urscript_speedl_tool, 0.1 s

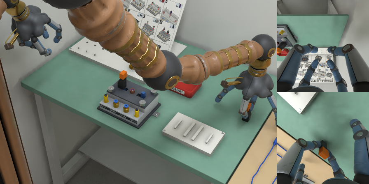R 400 1059 1107, 0 100 0, 55 0 83, 24, tips 0 -23 178, 117 0 177, 0 21 178, -116 0 176. L -332 881 1279, 26 88 39, -94 33 -12, 50, tips 0 35 179, 35 0 179, 0 -35 179, -34 0 179. Base. Camera 1102, 0 66 75, 100 0 0

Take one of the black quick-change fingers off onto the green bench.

speedl(in_tool([0.000, 0.000, 0.000, 0.00, 0.00, 0.00]), a=5) # right
rq_move(188) # right
set_thumb([0.000, -0.047, -0.003]) # right
set_index([0.021, 0.000, -0.011]) # right
set_middle([0.000, 0.049, -0.003]) # right
set_ring([-0.028, 0.000, -0.023]) # right
speedl(in_tool([0.000, 0.000, 0.000, 0.00, 0.00, 0.00]), a=5) # left
rq_move(191) # left
set_thumb([0.000, 0.000, 0.000]) # left
set_index([0.000, 0.000, 0.000]) # left
set_middle([0.000, 0.000, 0.000]) # left
set_ring([0.000, 0.000, 0.000]) # left
set_base([0.000, 0.000, 0.00])
